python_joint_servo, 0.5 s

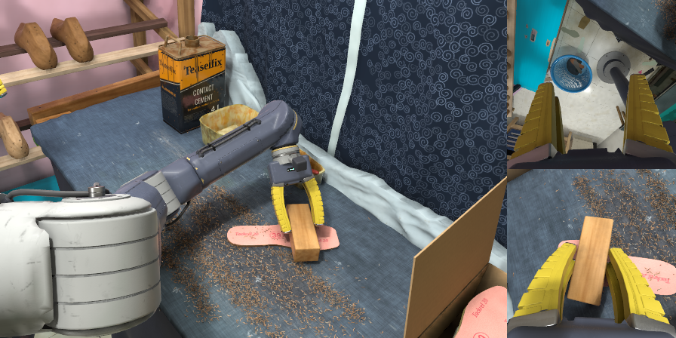R joints 56 -2 63 78 31 141 52, 435 -578 40, -66 -15 -73, -3 98 -18, 53. L joints 103 24 -81 101 149 -126 97, 542 65 328, 0 0 -100, -46 -89 0, 110. Camera -284 -319 732, 80 -16 -58, -15 -99 5
right.servo_j([0.969, -0.034, 1.100, 1.360, 0.541, 2.463, 0.905])
right.gripper.move(0.053)
left.servo_j([1.792, 0.417, -1.419, 1.757, 2.598, -2.204, 1.686])
left.gripper.move(0.110)

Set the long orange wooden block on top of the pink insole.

right.servo_j([0.962, -0.035, 1.093, 1.363, 0.550, 2.463, 0.910])
right.gripper.move(0.065)
